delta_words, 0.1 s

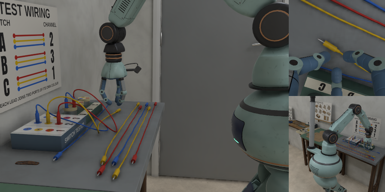R -108 259 1082, 1 100 4, -26 4 -96, 24, tips 0 -20 146, 18 10 147, -18 10 147. Base. Camera 308, 0 22 98, 100 0 0

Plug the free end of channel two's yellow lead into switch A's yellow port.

R down 2 tipaway 0 close 1t500500500i500500500m500500500 B500500500
